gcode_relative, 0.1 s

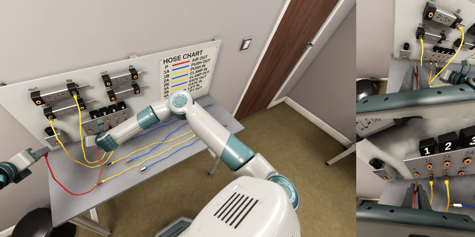R 745 217 108, 71 28 -64, -1 -91 -41, 14. L 638 377 266, 70 -30 -65, -1 -91 41, 14. Base. Camera 111 124 868, 54 -38 -75, -52 -85 6

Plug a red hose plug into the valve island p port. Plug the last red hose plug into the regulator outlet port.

T1 G91 G1 X6.2 Y1.7 Z0.7 A-0.1 B0.5 C0.0 S0.3
T2 G91 G1 X0.0 Y0.0 Z0.0 A0.0 B0.0 C0.0 S0.0
